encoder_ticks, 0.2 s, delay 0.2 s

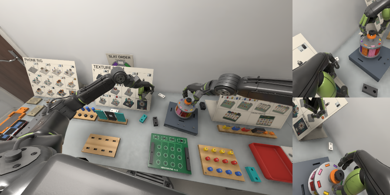R joints 111 43 -123 108 73 -37 39, 512 -130 180, 3 -3 -100, 81 59 1, 47, tips 15 16 124, 24 78 125, 7 77 125, -10 40 66, -21 39 60. L joints 49 44 -46 107 72 -65 29, 479 102 168, -20 -37 -91, -89 46 1, 30, tips 16 -16 108, 16 -78 108, 6 -43 74, -10 -40 66, -21 -39 60. Torso joints 443. Base. Camera 99 19 609, 64 16 -75, 25 -97 0
3314,2538,653,3282,2882,1624,2489,47,15,16,124,24,78,125,7,77,125,-10,40,66,-21,39,60,2602,2554,1519,3271,2867,1304,2376,30,16,-16,108,16,-78,108,6,-43,74,-10,-40,66,-21,-39,60,443,0,0,2048

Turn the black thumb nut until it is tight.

3199,2570,798,3158,3261,1582,1811,47,15,15,124,24,79,125,7,77,125,-10,40,66,-21,39,60,2604,2553,1519,3271,2868,1302,2377,31,16,-16,107,16,-78,108,6,-43,74,-10,-40,65,-21,-39,60,441,0,0,2048
